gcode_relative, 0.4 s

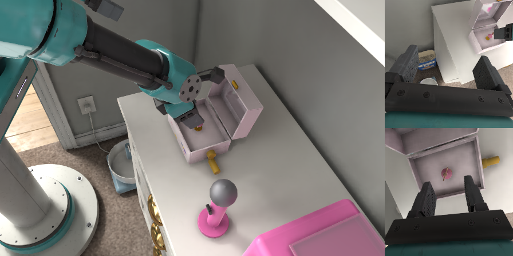R 649 -15 116, 45 17 -88, 36 -93 0, 50. L 453 210 243, 87 0 -50, 0 -100 0, 94. Camera 642 -483 694, 2 59 -81, 100 7 7

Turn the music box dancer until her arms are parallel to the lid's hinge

T1 G91 G1 X8.2 Y9.6 Z-26.1 A0.0 B0.0 C0.0 S46.5
